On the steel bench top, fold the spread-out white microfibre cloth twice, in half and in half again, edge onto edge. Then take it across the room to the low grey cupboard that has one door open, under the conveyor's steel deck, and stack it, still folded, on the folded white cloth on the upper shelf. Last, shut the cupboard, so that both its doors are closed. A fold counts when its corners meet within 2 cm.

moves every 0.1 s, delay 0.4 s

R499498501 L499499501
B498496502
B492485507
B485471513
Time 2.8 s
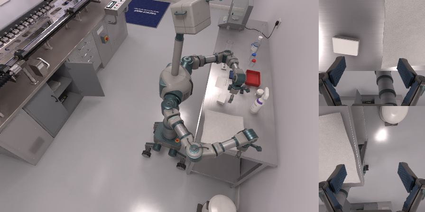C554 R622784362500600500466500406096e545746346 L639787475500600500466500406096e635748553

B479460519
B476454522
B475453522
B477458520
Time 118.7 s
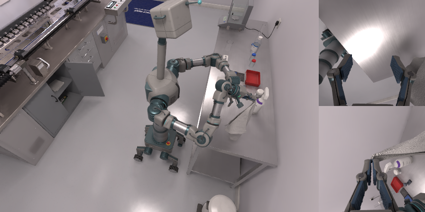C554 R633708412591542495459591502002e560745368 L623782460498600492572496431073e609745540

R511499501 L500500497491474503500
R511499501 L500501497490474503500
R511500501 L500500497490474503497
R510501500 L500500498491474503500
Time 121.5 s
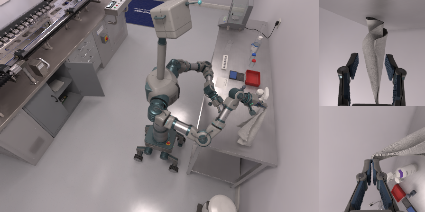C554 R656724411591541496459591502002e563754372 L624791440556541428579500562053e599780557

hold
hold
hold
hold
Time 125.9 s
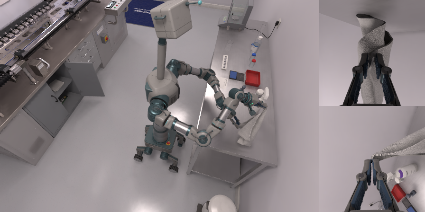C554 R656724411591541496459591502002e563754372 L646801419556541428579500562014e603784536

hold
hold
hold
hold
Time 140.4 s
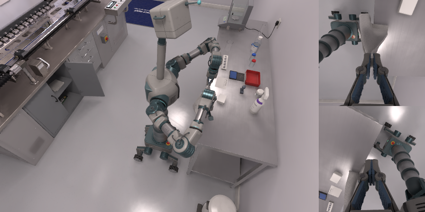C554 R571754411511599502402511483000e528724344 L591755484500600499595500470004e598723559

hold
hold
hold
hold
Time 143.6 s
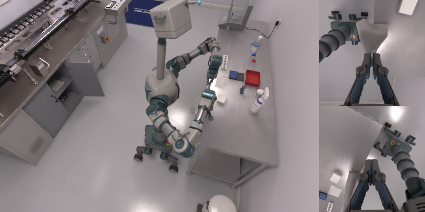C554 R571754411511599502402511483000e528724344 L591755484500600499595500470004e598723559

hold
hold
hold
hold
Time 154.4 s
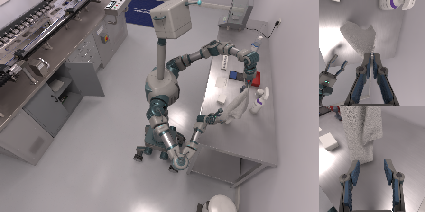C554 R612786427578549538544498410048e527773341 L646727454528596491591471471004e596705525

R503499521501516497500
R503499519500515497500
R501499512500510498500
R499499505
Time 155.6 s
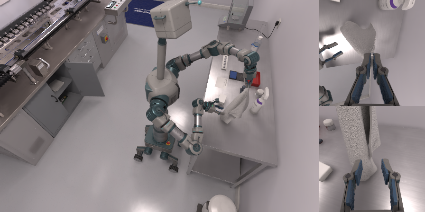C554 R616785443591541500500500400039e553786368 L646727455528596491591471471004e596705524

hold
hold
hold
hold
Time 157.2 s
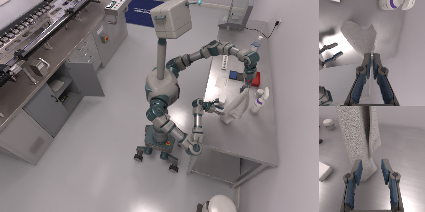C554 R616785442591541500500500400039e552786368 L646727455528596491591471471004e596705524

hold
hold
hold
hold
hold
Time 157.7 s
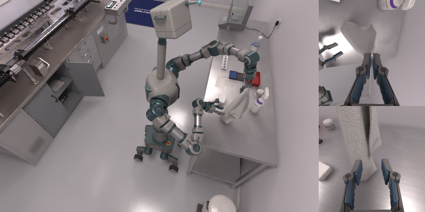C554 R616785442591541500500500400039e552786368 L646727455528596491591471471004e596705524

hold
hold
hold
R508480498500500500495e506486499
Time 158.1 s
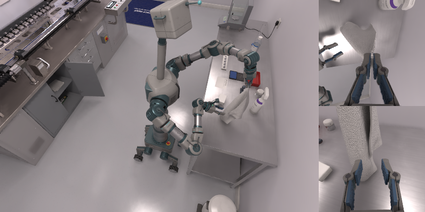C554 R616785442591541500500500400039e552786368 L646727455528596491591471471004e596705524

R516461495500500500490e511474499
R519455494e512472500
R519459495e511476502
R519475497e507486503
R519493499e503496503
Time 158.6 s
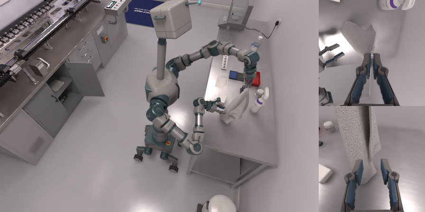C554 R618779442592540500500500400031e554784368 L646727455528596491591471471004e596705524

R518503499
R516506500
R513509500
R510513500
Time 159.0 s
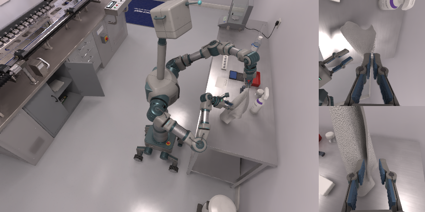C554 R627766440591541500500500400029e558774369 L646727455528596491591471471004e596705524

R502517500
R495519500
R491521500
R491521499e492511495
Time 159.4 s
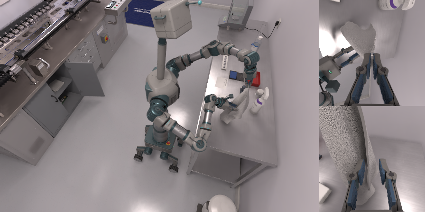C554 R635770439591541500500500400029e559775370 L646727455528596491591471471004e596705524

R493521499
R495520499
R495520500
R496518500
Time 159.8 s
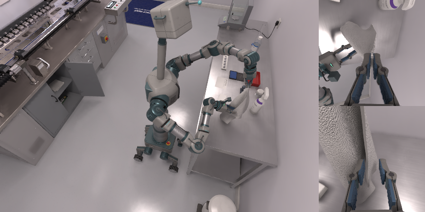C554 R633779439591541500500500400029e556781369 L646727455528596491591471471004e596705525

R497511500
hold
hold
hold
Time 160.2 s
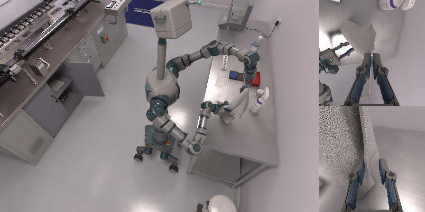C554 R632789439591541500500500400029e553786368 L646727455528596491591471471004e596705525

hold
hold
R501500500499500500497
R503501501499500500487
R502500502
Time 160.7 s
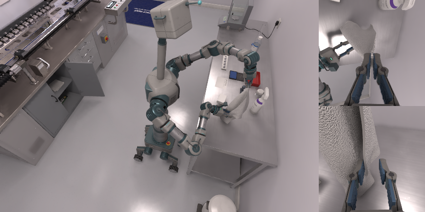C554 R631791439591541500500500400029e552788368 L646727455528596491591471471004e596705524

R500499503
hold
hold
R499499500500500500492
hold
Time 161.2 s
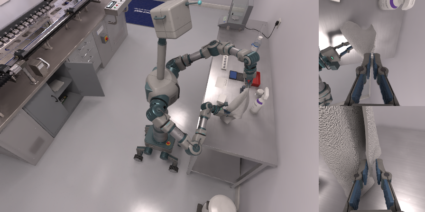C554 R633792439591541500500499400016e552788369 L646727455528596491591471471004e596705524

hold
hold
R499498501500500500495
hold
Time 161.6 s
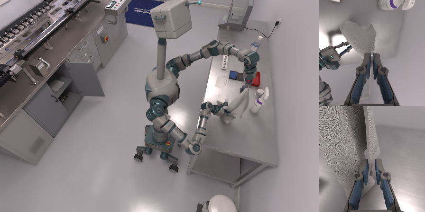C554 R633792440591541500500499400008e552788369 L646727455528596491591471471004e596705524

hold
hold
hold
hold
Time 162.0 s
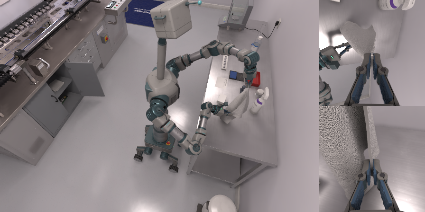C554 R633792440591541500500499400004e552788369 L646727455528596491591471471004e596705524

hold
hold
R493491489496495504500e495487484 L495499504
R487483478492490508500e491473471 L492499509
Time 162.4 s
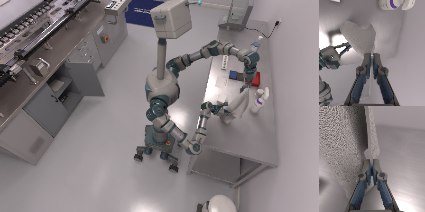C554 R633792440591541500500499400003e553788369 L646727455528596491591471471004e596705524

R485479475491489509500e488468468 L491498510
R485479475491489510500 L491499509
R485479476491488510500 L491500510
R484479479490488510500 L490500510
R483477481490488510500 L488500510501500501500
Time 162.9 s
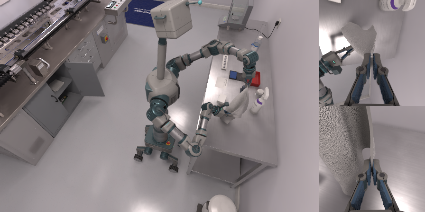C554 R631790437590544502505495400003e551782363 L645727456528596491591471471004e596705527

R482476484490488511500 L485500511501500502500
R480476487490489511500 L484500511501500503500
R480476488490489510500 L483500511501500503500e497498509
R480475488490488510500 L483501511501500503500
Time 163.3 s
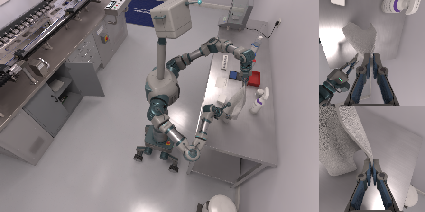C554 R624780425580559510525482405003e545769352 L641728461528596491591470471004e596705533

R479475488490488510500 L483501511501500503500
R479475489491489510500 L484501510501500503500
R479475490491488511500 L483501510501500503500
R478476492490488511500 L481502511501500503500
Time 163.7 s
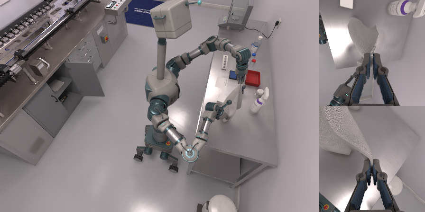C554 R616771419568572513544473414003e541757347 L635729465525597492592474471004e595704539

R476476495491489511500 L479503511501500503500
R474477499492489511500 L475504512501500504500
R472477501492488512500e503477506 L473505512501500504500
R472478502492488512500e500470507 L472505511501500504500
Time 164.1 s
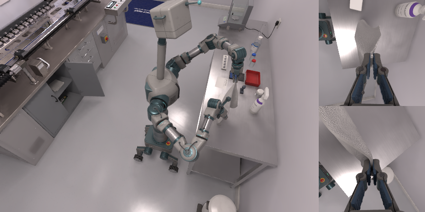C554 R607761414554583513562470428003e539748345 L628730469521598494593478471004e594705544

R472478503492489512500e496464507 L472506511501500504500
R471479503492489513500e494463508 L472506511501500504500
R471480504493489512500e492465508 L471505511501500504500
R470485505495491511500e490470506 L471506510501500504500
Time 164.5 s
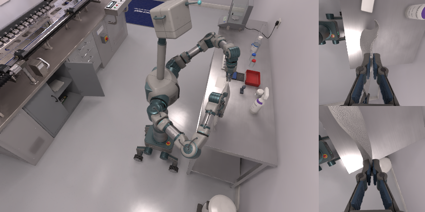C554 R596751412538592509578473444003e539738347 L617732474516599495594483470004e593705550

R470489505497494509500e487473504 L471506509501500504500
R470495506498496508500e487480502 L471506509502500505500
R470499507499496507500e492490501 L470507509502500505500
R471501507500497507500e496497500 L471507509502500505500
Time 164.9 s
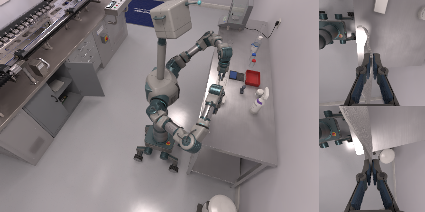C554 R586744413522598504589482458003e536722350 L607735478512599496595487470004e591706555

R473503507500498507500 L473509509501500505500
R480509505500498505500 L480513507501500504500e499503507
R488516504 L488518504e501504505
R493520502 L493520501
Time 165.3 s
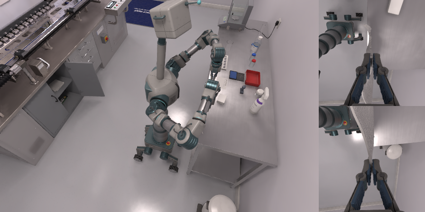C554 R573741416509600500594492467003e531713350 L594739482506600498595494470004e589707559

R496520501 L496520501
R497512500 L498512501
R498502500
L498498500
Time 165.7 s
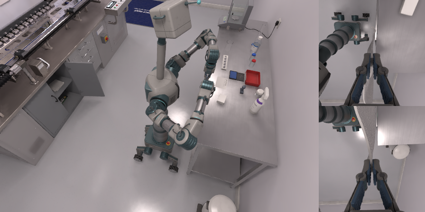C554 R562746419501600500595499470003e530714349 L584746486501600500595499470004e588708562

hold
hold
hold
hold
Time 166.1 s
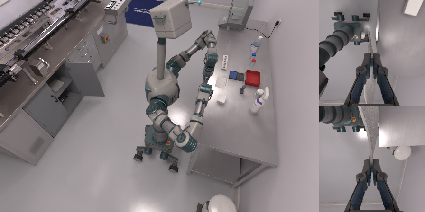C554 R562752418501600500595499470003e530717348 L583752486500600500595500470004e590710563

L499499499
hold
hold
hold
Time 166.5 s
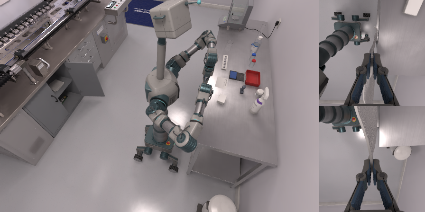C554 R562752419501600500595499470003e530717348 L583751486500600500595500470004e590710563

hold
hold
hold
hold
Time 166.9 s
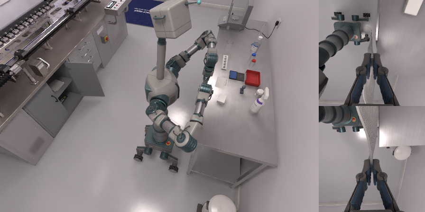C554 R562752419501600500595499470003e530717348 L583751485500600500595500470004e590710563

hold
hold
hold
hold
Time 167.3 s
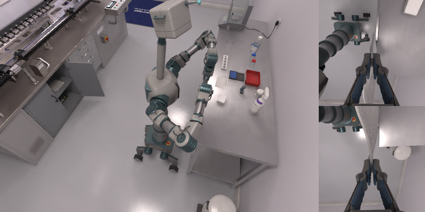C554 R562752419501600500595499470003e530717348 L583751485500600500595500470004e590710563

hold
hold
hold
hold
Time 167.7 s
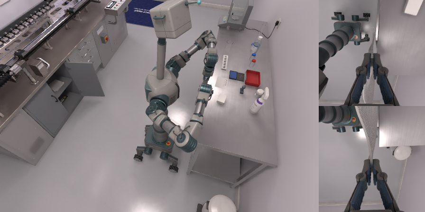C554 R562752419501600500595499470003e530717348 L583751485500600500595500470004e590710563

hold
hold
hold
hold
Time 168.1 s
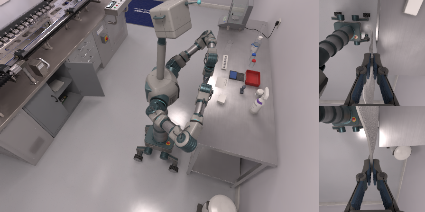C554 R562752419501600500595499470003e530717348 L583751485500600500595500470004e590710563

hold
hold
hold
hold
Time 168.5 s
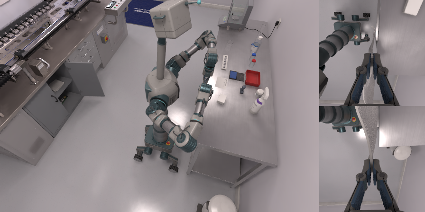C554 R562752419501600500595499470003e530717348 L583751485500600500595500470004e590710563

hold
hold
hold
hold
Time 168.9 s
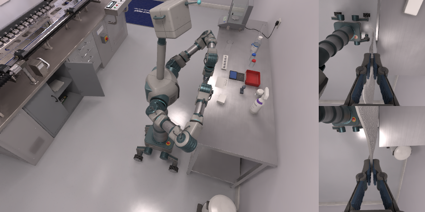C554 R562752419501600500595499470003e530717348 L583751485500600500595500470004e590710563

hold
hold
hold
hold
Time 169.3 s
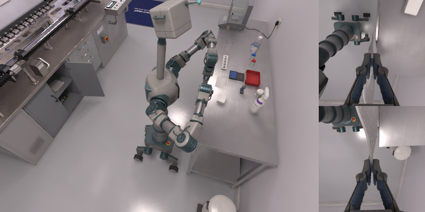C554 R562752419501600500595499470003e530717348 L583751485500600500595500470004e590710563

hold
hold
hold
hold
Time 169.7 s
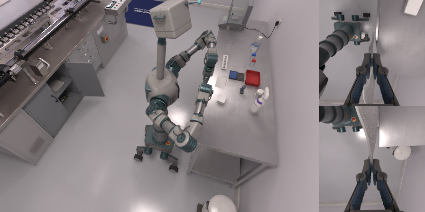C554 R562752419501600500595499470003e530717348 L583751485500600500595500470004e590710563

hold
hold
hold
hold
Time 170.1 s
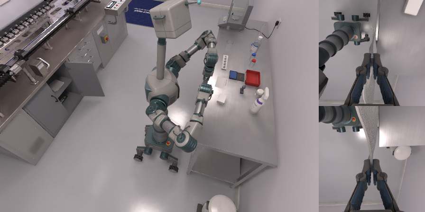C554 R562752419501600500595499470003e530717348 L583751485500600500595500470004e590710563

hold
hold
hold
hold
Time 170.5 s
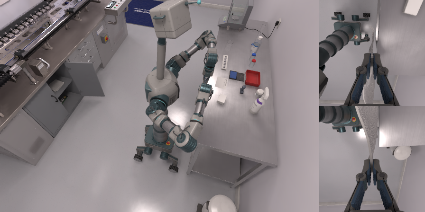C554 R562752419501600500595499470003e530717348 L583751485500600500595500470004e590710563

hold
hold
hold
hold
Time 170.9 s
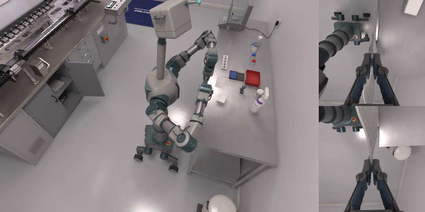C554 R562752419501600500595499470003e530717348 L583751485500600500595500470004e590710563

R504510499500500501500 L502511501
R510521497 L507523501
R517524494500500501500 L516525498
R523521492 L522522495
R527519491 L526519492e508510494
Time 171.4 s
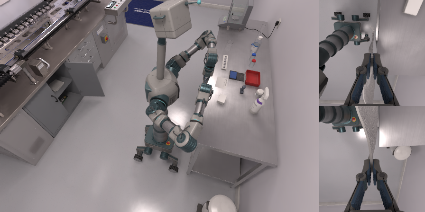C554 R562752419501600500595499470003e530717348 L583751485500600500595500470004e590710563

R529517491e508510502 L529516491e508508493
R530516490 L531515490
R530516490 L531516490
R530517491 L531517490499499499500
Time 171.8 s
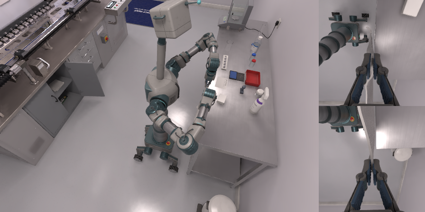C554 R569761416499600500595501470003e533723347 L590762484500600500595500470004e593716563

R530518491 L530517490
R529518491 L529518491
R529518491 L529518491
R529519491 L529519491e508508485
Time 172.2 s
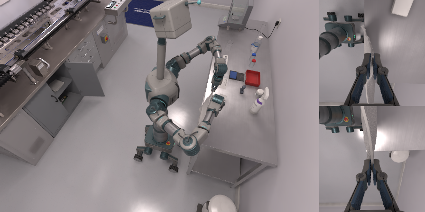C554 R583769412499600501595501470003e537728348 L604770480499600501595501470004e597720558

R529520491 L529519490
R528519491e512507509 L529519490
R528520492e513509510 L529520491
R528520492e514511511 L528520491
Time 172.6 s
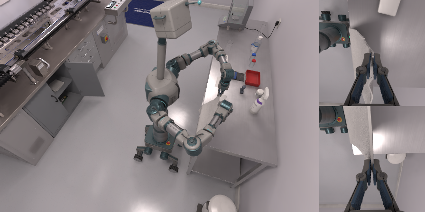C554 R595777408499600501595501470003e542734350 L616778476500600500596500471004e601726553

R527522492 L527521491
R527522492 L527521491
R527522492 L527522491
R526522492 L526522491
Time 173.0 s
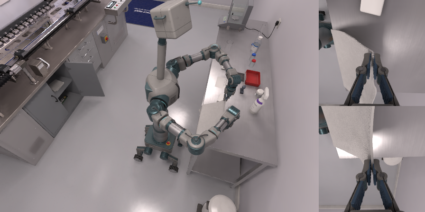C554 R608786404499600501595501470003e548738354 L629787472500600500596501471004e605730547

R526522492 L526522491
R522520493 L523520492
R519518494 L520518494
R518516495 L517516494
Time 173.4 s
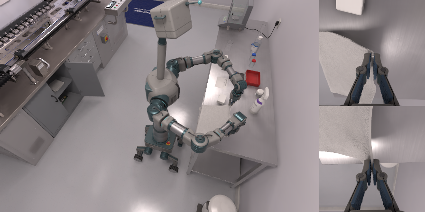C554 R622798399499600501595502470003e554744359 L643799468500600500596500471004e608736539

R517516496 L516516494
R517516495 L517516494499500500500
R515515496 L516515495
R509508498 L509508497
